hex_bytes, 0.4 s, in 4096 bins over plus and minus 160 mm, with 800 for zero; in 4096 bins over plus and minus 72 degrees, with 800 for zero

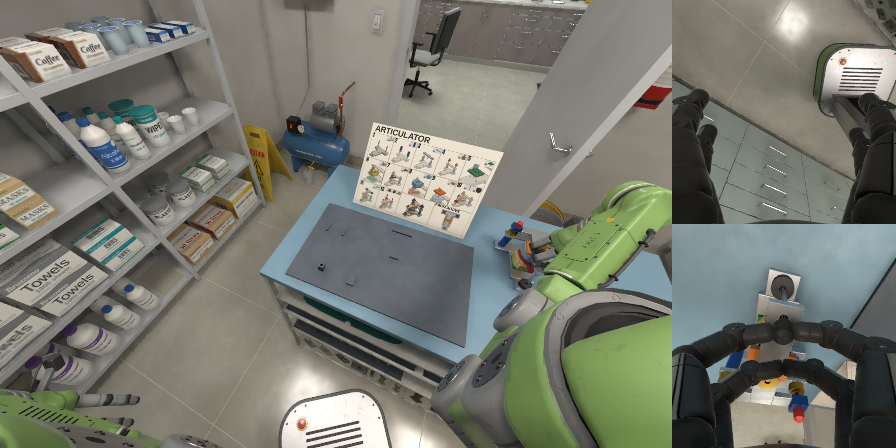R 562 577 348, 1 99 13, -99 0 11, 11, tips 19 -14 130, 18 13 131, -18 4 131, -18 -8 130. L -485 614 11, 0 100 0, 98 0 17, 126, tips 18 74 147, 18 -74 147, -18 -74 147, -18 74 147. Base. Head -10 50. Camera 700, 0 77 64, 100 0 0

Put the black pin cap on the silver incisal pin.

81080087D800800800FFF800800800800800800800800800800800800800800800800800800000800800800800800800800800800800800800800800800800800
